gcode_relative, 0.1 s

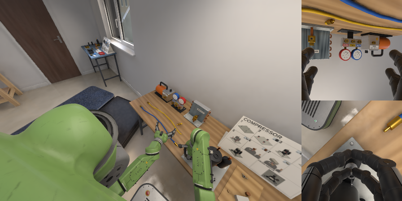R 453 -4 66, 0 0 -100, 82 57 0, 0, tips 18 -5 145, 18 5 145, -18 6 146, -18 -8 146. L 503 215 123, 93 17 -31, -18 98 -1, 126, tips 18 71 147, 18 -71 147, -18 -71 147, -18 71 146. Base. Camera 97 51 825, 57 44 -69, 61 -79 0

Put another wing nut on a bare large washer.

T1 G91 G1 X-0.3 Y-0.2 Z-0.7
T2 G91 G1 X0.0 Y0.0 Z0.0 A0.0 B0.0 C0.0 S125.4
